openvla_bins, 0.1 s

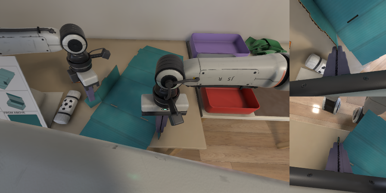R 55 118 484, 0 67 74, -100 1 -1, 2. L -228 3 555, -13 62 78, 62 66 -42, 2. Base. Head 12 58. Camera 542, 0 -53 -85

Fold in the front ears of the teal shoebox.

127 128 128 128 134 138 8 129 129 127 128 121 118 8 128 128 128 128 128
